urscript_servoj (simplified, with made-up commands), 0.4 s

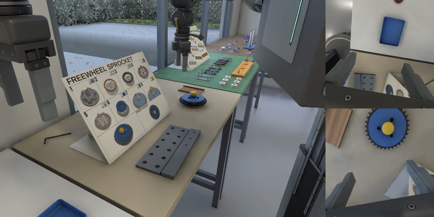R joints 113 72 -121 126 -79 0 -56, 371 -451 1068, 0 0 -100, -32 95 0, 90. L joints 124 30 -124 89 -75 29 29, 571 300 1219, 0 0 -100, 90 -43 0, 80. Torso joints 872. Base. Camera 344 566 1358, 10 -89 -45, -99 -11 0
right: servoj([1.9695, 1.2544, -2.1042, 2.2055, -1.3801, 0.0079, -0.9755])
right: rq_move(46)
left: servoj([2.1595, 0.5235, -2.1598, 1.5549, -1.3107, 0.5017, 0.4988])
left: rq_move(70)
set_torso([0.872])
set_base([0.000, 0.000, 0.0000])

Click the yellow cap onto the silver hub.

halt
